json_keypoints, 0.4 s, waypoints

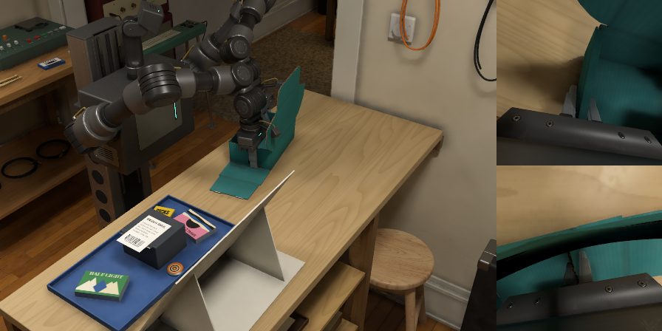R 523 -10 865, 6 1 -100, 19 -98 0, 2. L 455 190 870, 42 8 -90, 20 -98 0, 12. Base. Camera 1380 -1245 1879, -48 67 -56, 82 57 -1
{"right": {"points": [515.8, -11.7, 985.1, 520.5, 0.8, 865.3, 524.7, -21.0, 865.3]}, "left": {"points": [404.4, 180.6, 978.9, 458.0, 174.7, 870.5, 451.8, 205.7, 870.4]}, "base": [0.0, 0.0, 0.000]}

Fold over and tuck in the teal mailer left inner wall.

{"right": {"points": [517.6, -11.7, 975.1, 521.9, -0.4, 855.3, 526.1, -20.2, 855.3]}, "left": {"points": [406.8, 186.7, 969.4, 460.7, 184.0, 861.4, 455.4, 210.1, 861.4]}, "base": [-0.2, 0.0, 0.000]}
